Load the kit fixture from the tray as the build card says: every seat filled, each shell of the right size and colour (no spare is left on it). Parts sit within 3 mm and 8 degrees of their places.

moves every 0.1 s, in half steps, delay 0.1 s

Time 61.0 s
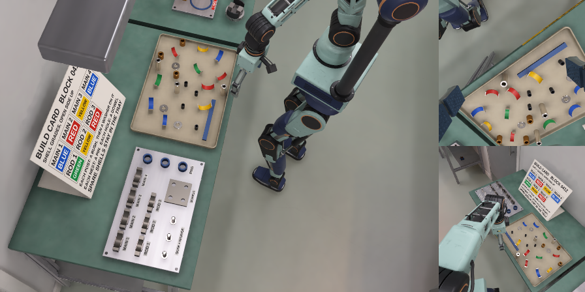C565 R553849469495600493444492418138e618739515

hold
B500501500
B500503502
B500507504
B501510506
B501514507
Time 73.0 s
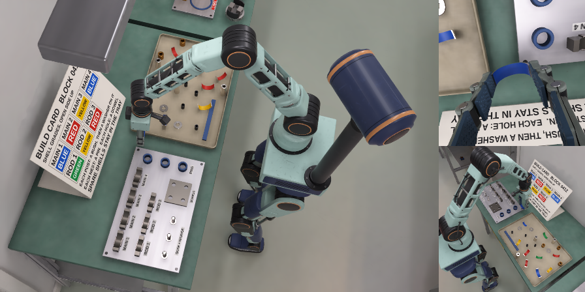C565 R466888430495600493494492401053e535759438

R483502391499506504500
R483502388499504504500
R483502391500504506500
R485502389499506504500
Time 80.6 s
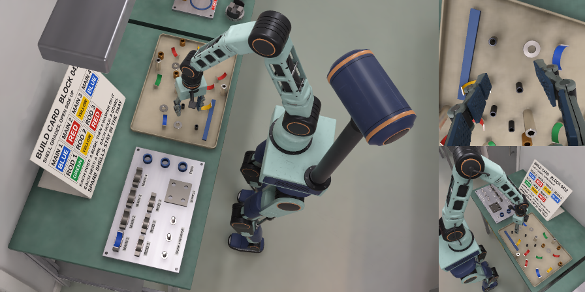C565 R507890465491600497405491470067e553747442

R545496598501524499500
R545496598501524499500
R545496595501524499500
R540502581500520500500
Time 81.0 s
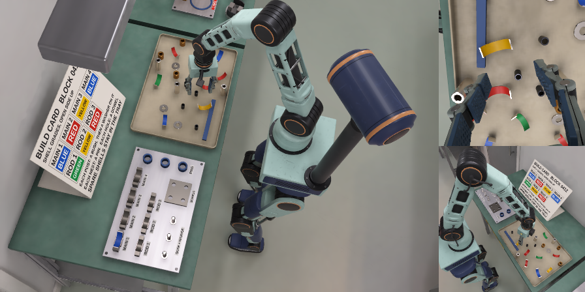C565 R517889487491600499401491488067e556748451

R529508561500514500500
R518518536501508499500
R510530516501504499500
R504534507
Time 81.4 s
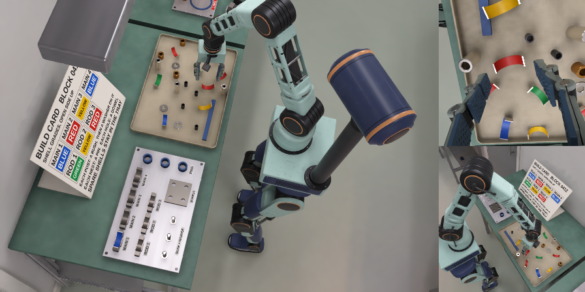C565 R523891501492600499400492499067e556750458

R500528503
R500514500
R500504500
R500500500
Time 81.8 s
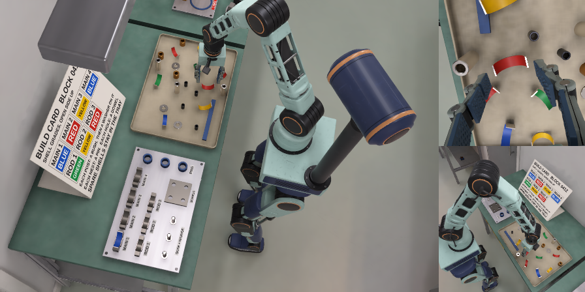C565 R524897502492600500400492500067e554753462

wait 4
R499500499
hold
hold
hold
R500512500
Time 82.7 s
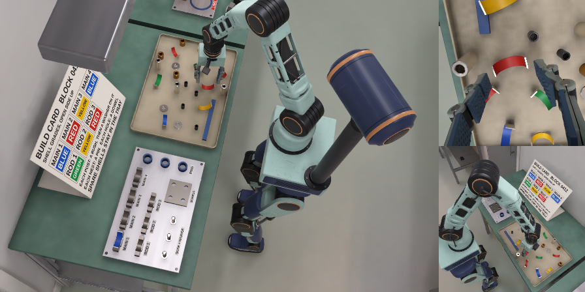C565 R524897501492600500400492500067e553753462

R500524497
R500524497
R501520499
R501516499
